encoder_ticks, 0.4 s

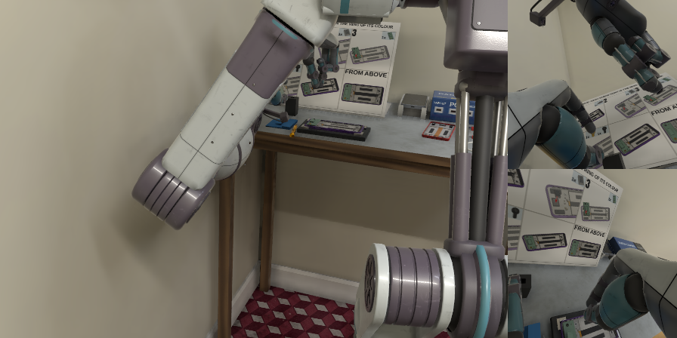R joints 110 -8 -97 85 -117 114 -42, 635 248 951, -1 -3 -100, 65 -76 2, 0, tips 21 50 153, 25 68 155, 8 54 92. L joints 15 33 1 108 21 10 26, 707 349 905, 88 -31 -36, -41 -10 -91, 12, tips 22 -35 154, 23 -82 155, 9 -54 92. Torso joints 463. Base. Camera -817 214 1254, 92 13 -37, 15 -99 3
3301,1957,948,3011,714,3349,1574,0,21,50,153,25,68,155,8,54,92,2214,2426,2059,3274,2282,2160,2341,12,22,-35,154,23,-82,155,9,-54,92,463,0,0,2048

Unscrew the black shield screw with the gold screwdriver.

3369,1866,856,2798,1052,3362,1922,0,23,69,147,28,50,148,9,53,89,2215,2427,2058,3273,2282,2161,2342,13,22,-35,154,23,-82,155,9,-54,93,463,0,0,2048
